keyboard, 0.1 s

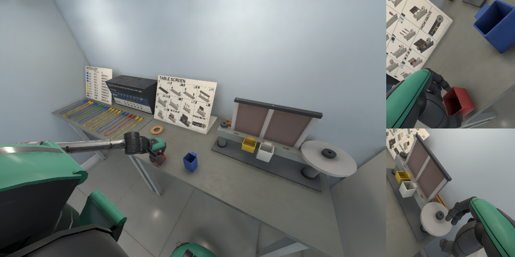R 434 264 150, 0 99 17, -3 -17 98, 35, tips 15 22 125, 24 72 126, 6 72 125, -10 40 66, -21 39 59. L -209 501 386, -26 96 7, -51 -7 -86, 30, tips 15 -16 124, 15 -77 125, 6 -44 67, -10 -40 59, -21 -40 54. Base. Head 32 34. Camera 547, -5 66 75, 100 8 0

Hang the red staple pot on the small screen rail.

L> d1 r9 w1 x15 little 0 -1 -1
